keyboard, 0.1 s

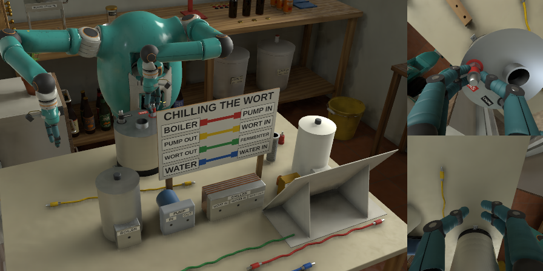R -524 904 1326, 0 100 0, -49 0 87, 21, tips 0 -20 146, 12 19 147, -12 18 146. L -188 873 1525, 0 100 0, -31 0 -95, 12, tips 0 15 145, 12 -16 147, -12 -13 146. Base. Camera 1877, 1 55 84, 100 -2 0

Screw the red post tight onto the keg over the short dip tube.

L> e11 x12
